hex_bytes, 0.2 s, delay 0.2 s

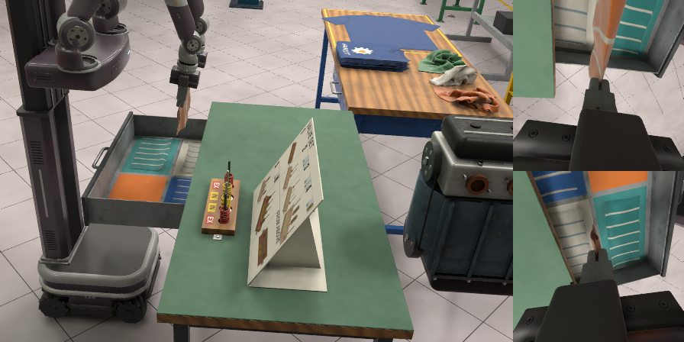R -219 782 1776, -17 99 0, -99 -17 3, 2. L -211 782 1980, -17 99 0, -98 -17 4, 2. Base. Camera 1732, 3 51 86, 100 -6 0

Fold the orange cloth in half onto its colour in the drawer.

8058007FC800800800FFF8048067FE800800800FFF736539800
